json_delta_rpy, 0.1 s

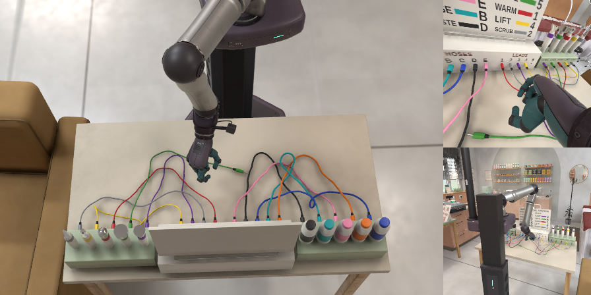R 403 -172 871, 26 26 -93, 70 -72 -1, 12, tips 17 28 106, 17 66 108, 7 43 74, -10 40 66, -22 39 60. Base. Camera 1149 -285 2581, -44 8 -90, 22 98 -1

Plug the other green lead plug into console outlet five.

{"arm": {"position": {"x": -3.3, "y": 12.6, "z": -4.6}, "rotation": {"roll": 0.2, "pitch": 0.2, "yaw": 2.6}}}
